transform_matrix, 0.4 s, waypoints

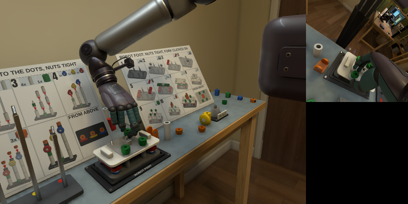R 494 101 78, 0 0 -100, -100 3 0, 28, tips 15 25 124, 24 68 126, 7 68 125, -10 40 66, -21 39 59. Base. Camera 54 396 329, 71 -63 -31, -68 -73 -6
matrix: -0.034 -0.999 -0.003 0.494 -0.999 0.034 -0.002 0.101 0.002 0.003 -1.000 0.078; gripper: 0.028; thumb: 0.015 0.025 0.124; index: 0.024 0.068 0.126; middle: 0.007 0.068 0.125; ring: -0.010 0.040 0.066; little: -0.021 0.039 0.059
base: 0.000 0.000 0.000

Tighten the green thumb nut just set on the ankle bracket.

matrix: -0.035 -0.999 -0.003 0.494 -0.999 0.035 -0.003 0.101 0.003 0.003 -1.000 0.078; gripper: 0.015; thumb: 0.015 0.031 0.124; index: 0.024 0.061 0.126; middle: 0.007 0.062 0.125; ring: -0.010 0.040 0.065
